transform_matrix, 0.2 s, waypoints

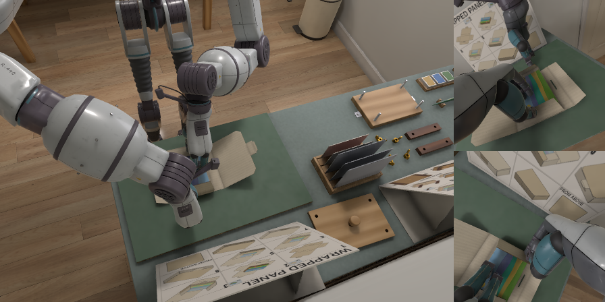R 679 -69 56, -61 4 -79, 79 2 -61, 0, tips 30 55 100, 26 59 153, 9 55 93. L 554 -17 57, -9 -10 -99, -100 -2 10, 32, tips 22 -32 154, 30 -84 155, 6 -83 154. Base. Camera 1029 -133 940, -46 22 -86, 30 95 8
right matrix: 0.011 0.790 -0.613 0.679 0.999 0.016 0.039 -0.069 0.041 -0.613 -0.789 0.056; gripper: 0.000; thumb: 0.030 0.055 0.100; index: 0.026 0.059 0.153; middle: 0.009 0.055 0.093
left matrix: 0.030 -0.995 -0.093 0.554 -0.995 -0.020 -0.100 -0.017 0.097 0.095 -0.991 0.057; gripper: 0.032; thumb: 0.022 -0.032 0.154; index: 0.030 -0.084 0.155; middle: 0.006 -0.083 0.154
base: 0.000 0.000 0.000

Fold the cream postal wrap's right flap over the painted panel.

right matrix: 0.011 0.788 -0.615 0.668 0.999 0.016 0.038 -0.070 0.040 -0.615 -0.787 0.058; thumb: 0.030 0.055 0.099; index: 0.026 0.058 0.153
left matrix: 0.030 -0.994 -0.105 0.553 -0.994 -0.019 -0.108 -0.017 0.105 0.108 -0.989 0.048; gripper: 0.039; thumb: 0.021 -0.032 0.154; middle: 0.005 -0.097 0.159
